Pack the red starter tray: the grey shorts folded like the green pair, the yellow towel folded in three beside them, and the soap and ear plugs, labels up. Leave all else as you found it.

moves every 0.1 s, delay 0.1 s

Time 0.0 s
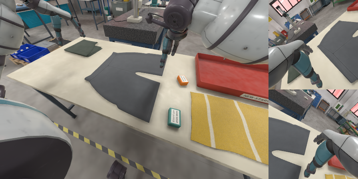C551 R549569358499600500555501584119t521486652i530630654m506630655e625531264 L415554393500600500445500416119t521513652i530370654m506370654e351574302 E532551

hold
E491500
E467500
E433499
E399499
E374498
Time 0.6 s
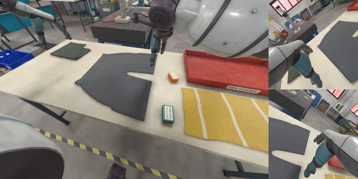C551 R529569364499600500541501591119t521486652i530630654m506630655e618531283 L391554377500600500459500409119t521513652i530370654m506370654e341575278 E523551

E363498
E369498
E390499
E425499
hold
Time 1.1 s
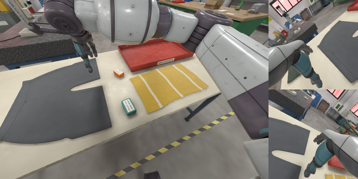C551 R442570353500600499477501597119t521486652i530630654m506630655e562531342 L324554280500600500522500403119t521513652i530370654m506370654e345575171 E485550

hold
hold
hold
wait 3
R500498500e500504500 L500498500
R500493500e497511499 L500494500e500496501
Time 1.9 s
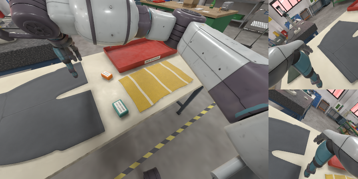C551 R431570346500600499468501595119t521486652i530630654m506630655e551531347 L320554262500600500532500405119t521513652i530370654m506370654e351575156 E480550

R500487500e495513498 L500488500e500491502
R500483500e495509496 L500482500e500486502
R500478499e495503495 L500477499e500480501
R500473499e494499494 L501473499e499476501
R500470499501500500500e493496494 L500469500501500500500e498473501
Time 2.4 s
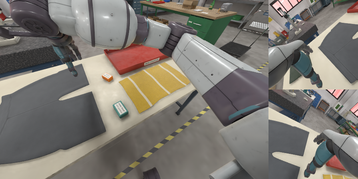C551 R430569348499600499468501595119t521486652i530630654m506630655e549542348 L320554264500600500532500405119t521513652i530370654m506370654e350576159 E480550

R500473500e495493495 L500472501e499475501
R500475501e496490495 L500475500e499477501
R500477500e496490495 L500478500e499479501
R500478500e496489495 L500478500e499479501
R500480500e497489495 L500480500e500480500
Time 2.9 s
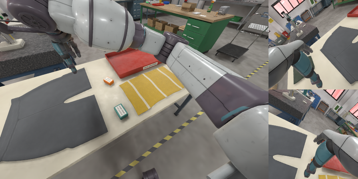C551 R430567351499600500468500595119t521486652i530630654m506630655e545550348 L319552267500600501532501405119t521513652i530370654m506370654e349575162 E480550

R500479500e497488495 L500479500e500479500
R500478500e497487495 L500478500e500479501
R500477500e497487495 L500477500e500478501
R500477500e497487494 L500477500e500478500
R500477499e497487494 L500477500e500477500
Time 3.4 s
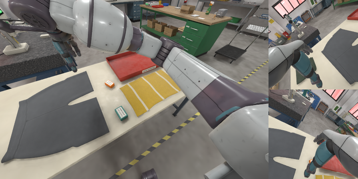C551 R429567354499600500468500595119t521486652i530630654m506630655e542555348 L318552269500600501532501405119t521513652i530370654m506370654e348575165 E480550

R500478500e497486494 L500478500e501478500
R500479500e497487493 L500479500e501479500
R500480500e497488492 L500479500e501479500
R500479500e496489491 L500478500e501478499
R500482500e496492490 L500481500e502479499
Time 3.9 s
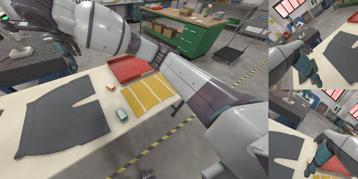C551 R427568357499600500468500595119t521486652i530630654m506630655e539561348 L317553273500600501532501405119t521513652i530370654m506370654e347577169 E480550

R500487500e497495488 L500486500e503483499
R500494500499500500500e497501488 L500493501e503489499
R499501500e496508491 L500499501499500500500e502495500
Re496510496 L500503501
hold
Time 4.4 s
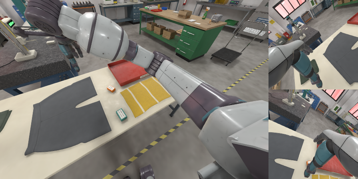C551 R426574362499600499468501595119t521486652i530630654m506630655e536572348 L315559278500600500532500405119t521513652i530370654m506370654e346580173 E480550

hold
hold
hold
B499503501
B498507503
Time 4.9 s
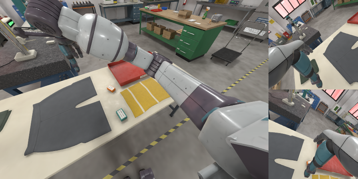C551 R426574362499600499468501595119t521486652i530630654m506630655e536572347 L315558278500600500532500405119t521513652i530370654m506370654e346580173 E480550

B497513506
R498499498 B496518509
B495523511
B494527512
B493530514
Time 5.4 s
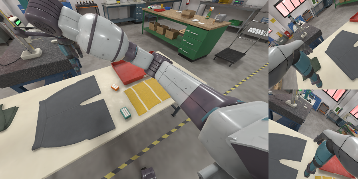C551 R426574362499600499468501595119t521486652i530630654m506630655e535572347 L315558278500600500532500405119t521513652i530370654m506370654e346580173 E480550

B492533515
B492536517
B491538517
B491539518
B491539518
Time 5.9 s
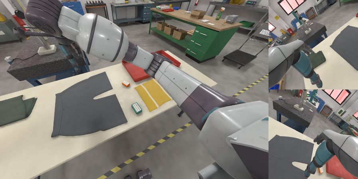C551 R426573362499600499468501595119t521486652i530630654m506630655e535572347 L315558278500600500532500405119t521513652i530370654m506370654e346580173 E480550

B491538518
B491536517
B492534516
B493531514
B494528513
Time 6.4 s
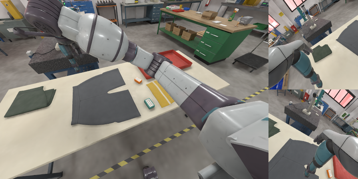C551 R426573362499600499468500595119t521486652i530630654m506630655e536572347 L315558278500600500532500405119t521513652i530370654m506370654e347580173 E480550

B494524511
B495519509
B497514507
B498509504
hold
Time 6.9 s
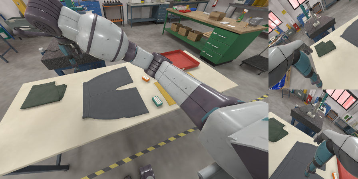C550 R426573362500600499468500595119t521486652i530630654m506630655e536572348 L315558278500600500532500405119t521513652i530370654m506370654e347580173 E480550

hold
hold
hold
hold
hold
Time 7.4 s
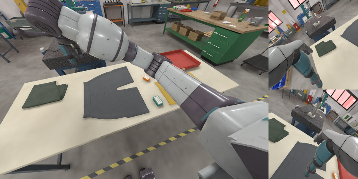C551 R426573362499600499468500595119t521486652i530630654m506630655e535572347 L315558278500600500532500405119t521513652i530370654m506370654e346580173 E480550

hold
hold
hold
E502501
E518511
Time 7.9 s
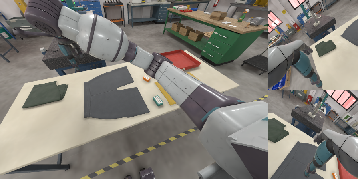C551 R426573362499600499468500595119t521486652i530630654m506630655e536572347 L315558278500600500532500405119t521513652i530370654m506370654e346580173 E480550

E545527
E570542
E578547
E561537
hold
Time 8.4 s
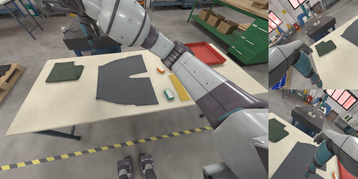C558 R458571377499600499490500600119t521486652i530630654m506630655e561569338 L331556320500600500510500400119t521513652i530370654m506370654e338577211 E493558

hold
hold
hold
hold
hold
R505502498t500501500i500499500m500499500e507498500 L505502501t500499500i500501500m500501500
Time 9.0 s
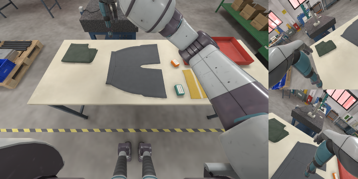C563 R476569383499600500503500600119t521486652i530630654m506630655e574568331 L343554342500600500497500400119t521513652i530370654m506370654e336576233 E500562

R510503495t500504501i500496501m500496500e515495499 L511504503t500496501i500504501m500504500
R515504494t500507501i500493501m500492500e523490498 L517506504t500493501i500507501m500508500
R517504493t500509501i500491501m500490500e527485498 L520506505t500491501i500509501m500510500
R520506492500500500500t500510500i500490500m500489500e531484497 L522509505t500490500i500510500m500511500
R521508490500500500500t500511500i500490500m500489500e533485495 L524511505t500489500i500510500m500511500
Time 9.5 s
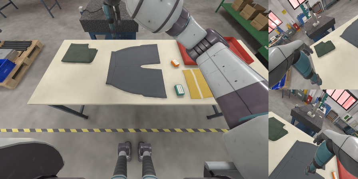C563 R481571380499600500503500600109t522493653i530622655m506623654e583564330 L349556344500600500497500400109t522507653i530378655m506377654e337577233 E500562

R522508489t500511500i500490500m500489500e534484494 L526511506t500489500i500510500m500511500
R524510488t500511500i500490500m500489500e536484492 L528513507t500489500i500510500m500511500
R527511487500500500500t500511500i500489500m500489500e537486490 L531515507501500500500t500489500i500511500m500511500
R528511487t500511500i500489500m500489500e535494487 L532515507t500489500i500511500m500511500
R529514485t500511500i500489500m500489500 L534518507t500489500i500511500m500511500
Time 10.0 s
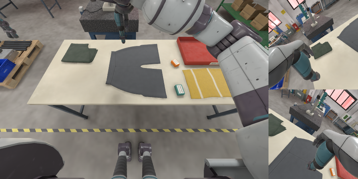C563 R493576374499600501503499600075t522510653i530606655m506606654e601556326 L363563346499600500497500400075t522490653i530394655m506394654e337578234 E500562

R530516485t500499500i500500499m500499500 L535519508t500491500i500505500m500505500
R531518484500500500500t500508499i500495499m500497499 L537522508501501499500t500498500i500505500m500505500
R531518483t500499500i500498500m500498500 L537522507t500498500i500503500m500503500
R531519482t500503500i500495500m500495500e533508479 L538523507m500501500
R531520482t500501500i500499500m500500501e533507477 L538524507t500489499i500508499m500504499
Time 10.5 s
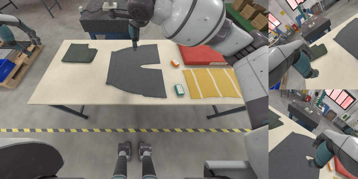C563 R508584365499600502503498600056t522520653i530596654m506597654e617561316 L381573350500600501497501400054t522480653i530405655m506405654e338580236 E500562

R531523481t501517498i500490499m500496499e533509474 L539527506t500499500i500501500m500501500
R531524481500500500500t500501500i500499500m500499500e532509472 L539527506t500495500i500503500m500503500
R530525481t500499501m500499500 L539529505501500500500t500504500i500497500m500499500
R529525480t499494501m500500501 L538529505t500502500i500498500m500499500
R528525480500500499500 L537530505
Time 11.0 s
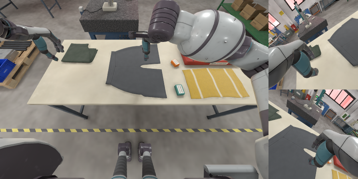C563 R524596355499600502503498600048t522524653i530592654m506594654e634566302 L401587353499600502497502400046t522475653i530409655m506408654e340583241 E500562

R527526480501501499500m500499500 L536531504
R526526481 L535532503501500499500
R525527481 L534531503
R523527481 L534531502
R522527481500500500500 L533531501
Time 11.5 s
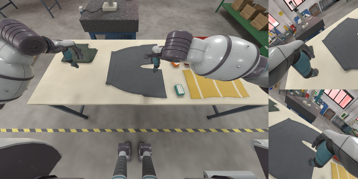C563 R537609344500600503504497600050t521523653i530593654m506593655e647570285 L420603354500600503497503400049t521477653i530407655m506407654e348595248 E500562

R520526482 L531531501501501500500
R519525482 L528530500
R517525483 L526529500
R516526484 L525529500
R515526485 L524529499
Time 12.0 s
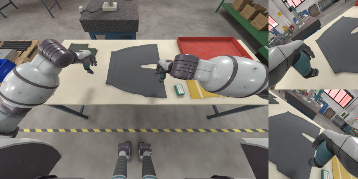C563 R547622335500600503503497600050t521523653i530593654m506593655e657571270 L435619354500600503496503400049t521477653i530407655m506407654e357607251 E500562

R513526485 L521529499
R511524486 L519528499
R510523487 L517526498
R509521488 L515524498
R508520489 L514523499
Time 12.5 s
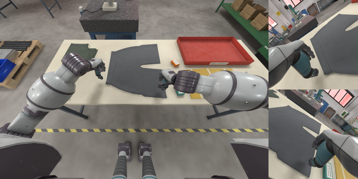C563 R554635327500600503503497600050t521523653i530593654m506593655e661572258 L446633354500600503497503400049t521477653i530407655m506407654e365617250 E500562

R507518491 L512520499
R506517492 L511518499
R505514493 L509515499
R503511494e502498496 L507512499
R502506496 L504507499
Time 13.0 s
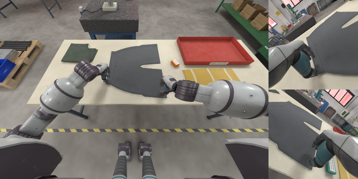C563 R557644322500600503504497600050t521523653i530593654m506593655e663573252 L452644353500600503496503400049t521477653i530407655m506407654e370622248 E500562

hold
L500501500
hold
hold
R500504500 L500503501
R499508500 L500506502
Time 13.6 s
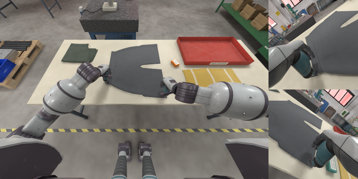C563 R557646321500600503504497600050t521523653i530593654m506593655e664573251 L453646353500600503496503400049t521477653i530407655m506407654e371623248 E500562

R499510500 L501508502
R500509500 L501508502
R501509499 L501508502
R500509499 L501508501
hold
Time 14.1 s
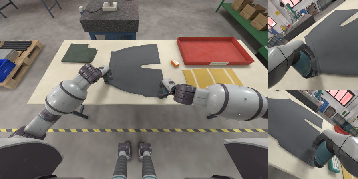C563 R557650321500600503504497600050t521523653i530593654m506593655e663575251 L453649354500600503496503400049t521477653i530407655m506407654e372624247 E500562

R500502500
R500500500501500500500 L500500501
hold
R500500500
hold
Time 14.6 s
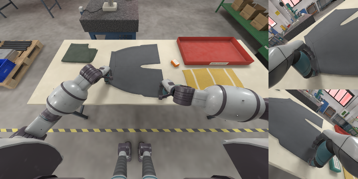C563 R557652321500600504504496600050t521523653i530593654m506593655e663576251 L453651354500600503496503400049t521477653i530407655m506407654e373625247 E500562

R500501500 L500501500
R500502500 L500502500
R500503500 L500503500
R500503500 L500503500
R500503500 L500503500
R500503500 L500503500
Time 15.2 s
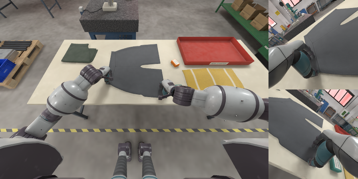C563 R557653321500600504504496600050t521523653i530593654m506593655e663576251 L453652354500600503496503400049t521477653i530407655m506407654e373625246 E500562

R500503501 L500503500
R500503501 L500504500
R500503500 L500504500
R500503500 L500503500
R500503500 L500503500
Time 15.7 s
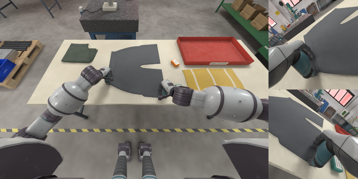C563 R557654321500600504504496600050t521523653i530593654m506593655e662577251 L453653354500600504496504400050t521477653i530407655m506407654e373625246 E500562

R500504500
L500504500
R500503501
Lt500501501
hold
Rt501499501
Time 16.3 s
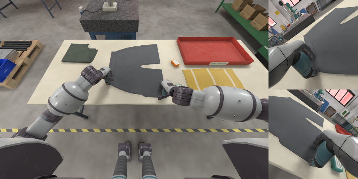C563 R557654321500600503504497600050t521523653i530593654m506593655e662577251 L453653354500600503496503400049t521476653i530407655m506407654e373625246 E500562

Lt500502500
Lt500502500
R501503500 L500503501500500500500
L500503501499500500500
R500502500t501498500 L500503501498500500500t500502500
L500503501498500500500
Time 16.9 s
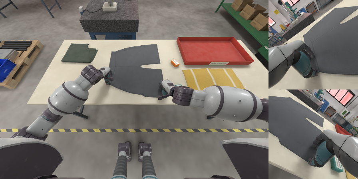C563 R557654321500600503503497600049t521523654i530593654m506593655e662577251 L453653354500600502496502400049t521477653i530407655m506407654e373625247 E500562

L500503500498500500500
R500503500 Lm500500501
Rt501498500
Li500499500
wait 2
Rt500503500i500497500m500496500 Lt500497500i500504500m500504500
Rt500504500i500496500m500495500 Lt500495500i500505500m500505500
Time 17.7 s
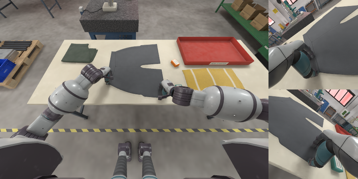C563 R557654321500600503503497600050t521523653i530593654m506593655e662577251 L453653355500600500496500400051t521478653i530407655m506407654e373625248 E500562

Rm500495500 L500504500m500505500
Rt500505500i500496500m500495500 Lt500495500i500505500m500505500
Ri500496500m500495500 Lt500496500i500505500m500505500
Rt500505500i500496500m500495500 Lt500496500i500505500m500505500
Rt500505500i500496500m500495500 Lt500496500i500505500m500505500
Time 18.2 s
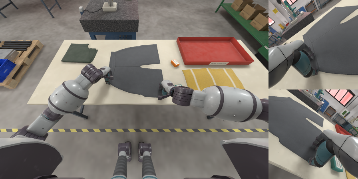C563 R557654321500600503503497600041t521525653i530588654m506586655e662577251 L453653355500600500496500400039t521473653i530413655m506413654e373625248 E500562

Rt500506500i500496500m500495500 Lt500495500i500505500m500505500
Ri500496500m500495500 Lt500495500i500506500m500505500
Rt501507500i500496501m500495500 Lt500495500i500506500m500505500
Rt501507500i500496501m500494500 Lt500495500i500506500m500505500
Rt500507500i500495500m500494500 Lt500495500i500506500m500505500
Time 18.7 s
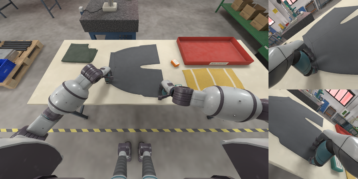C563 R557654321500600503503497600031t521529654i530582655m506579655e662577251 L453653355500600500496500400027t522467654i530420655m506420654e373625248 E500562

R501502501t500507499i500493499m500494499 Lt500494499i500507499m500505500
Rt500508499i500493499m500494499 Lt499494499i500507499m500505500
Rt500507500i500494500m500495500 Li500507499m500505500
R500503501t500505500i500496500m500495500 Lt499496500i500505500m500504500
Rt500505500i500495500m500495500 L500504499i500505500m500504500
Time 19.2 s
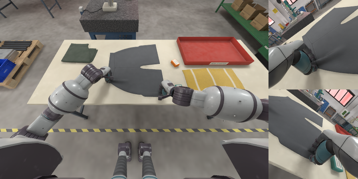C563 R557654321500600503503497600014t521537653i530573655m506570654e662577251 L453653355500600500496500400013t522461653i530428655m506427654e373625248 E500562

Rt500507500i500494500m500495500 Lt500496500i500505500m500504500
Rt500507500m500495500 Lt500495500i500506500m500504501
Rt500507500i500494500m500495500 Lt500495500i500506500m500504501
Rt500508499i500493499m500495499 Lt500494500i500507499m500505500
Rt500508499i500493499m500496499 Lt500491498i500507498m500503499
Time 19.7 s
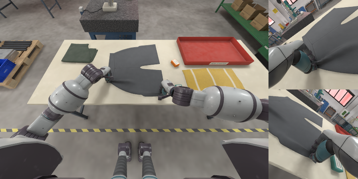C563 R557654321500600504503496600002t521543654i530567655m506564655e662577251 L454653355500600500496500400005t522458654i530434656m506432655e374625248 E500562

R501503500t500505499i500497499m500498499 Lt502475491i499517493m500508496
Rt502519494i499488496m500493497 Lt504461484i498526488m501512494
Rt504533487i499479491m501488494 L500504500t505457481i498529486m501514493
Rt505542480i498472486m501485492 L500503500
Rt506542480
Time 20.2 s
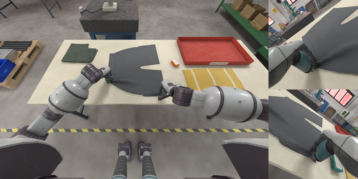C563 R557654321500600504503496600000t521545654i529564655m505561655e662577251 L454653355500600500496500400001t522457654i530436655m507435654e374625248 E500562

hold
L499504500
hold
hold
hold
hold
R500503501
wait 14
R500497502 L500501501
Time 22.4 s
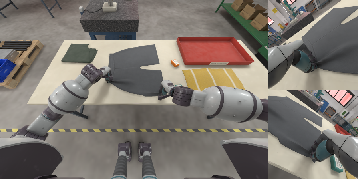C563 R557654321500600504503496600000t522546654i531564655m504558653e662577251 L454653355500600500496500400001t522457654i530436655m506435654e373625248 E500562

R500491505499500500500 L500497502499499500500
R499484508 L499493504
R499479508499500500500 L499489505499500500500
R500476509498500500500 L499486506498500501500
R500474512 L499484506
